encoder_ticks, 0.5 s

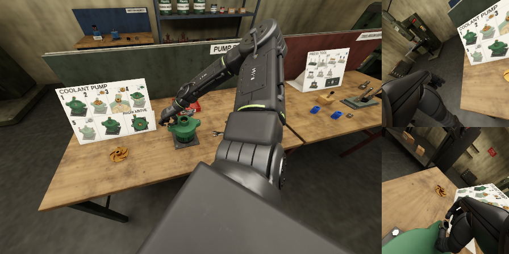R joints -27 116 -11 109 -10 19 91, 441 -369 122, 8 3 -100, 68 73 7, 14, tips 14 20 90, 15 58 92, 5 37 61, -8 33 53, -18 34 47. L joints 104 37 -90 105 68 -81 69, 559 102 305, 0 0 -100, -100 0 0, 81, tips 13 10 103, 18 -89 104, 3 -90 105, -11 -90 102, -24 -88 86. Torso joints 749. Base. Head -56 48. Camera 98 -67 598, 38 -56 -74, -83 -56 0
1737,3368,1925,3287,1932,2267,3082,14,14,20,90,15,58,92,5,37,61,-8,33,53,-18,34,47,3229,2473,1021,3239,2826,1126,2834,81,13,10,103,18,-89,104,3,-90,105,-11,-90,102,-24,-88,86,749,0,0,2048,1415,2589

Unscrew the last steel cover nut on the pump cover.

1725,3428,1930,3518,2281,1611,3431,15,14,20,90,15,58,92,5,37,62,-8,33,55,-19,33,49,3229,2473,1020,3239,2825,1126,2834,81,13,10,103,18,-89,104,3,-90,105,-11,-90,102,-24,-88,86,749,0,0,2048,1417,2589
